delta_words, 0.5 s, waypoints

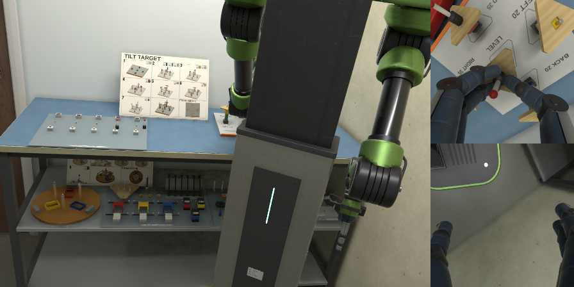R 529 751 1016, 7 98 19, 35 -20 91, 126, tips 0 -75 146, 12 74 147, -12 74 147. L 217 524 1648, 4 100 -7, -74 8 67, 2, tips 0 10 144, 12 -10 146, -12 -9 146. Base. Camera 1509, 5 42 91, 99 -12 0

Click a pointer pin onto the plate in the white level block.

R right 0i500500500m500500500 L up 7 tipaway 3 tipleft 3 open 9t500505500i500496500m500496500 B500500500
